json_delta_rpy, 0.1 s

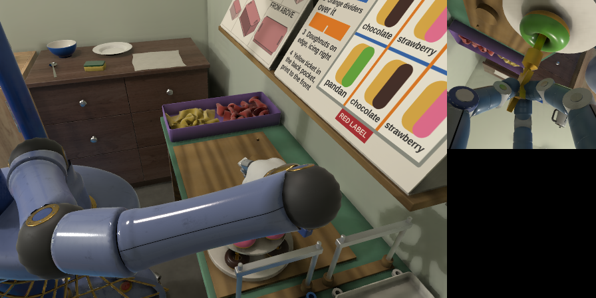R 528 -26 211, -24 76 -61, -95 -31 -2, 2, tips 0 -10 146, 6 5 144, -6 6 144. Base. Camera 515 -483 619, -8 80 -59, 99 10 0

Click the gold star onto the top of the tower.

{"arm": {"position": {"x": 0.0, "y": 0.0, "z": -1.2}, "grip": 0.08}}
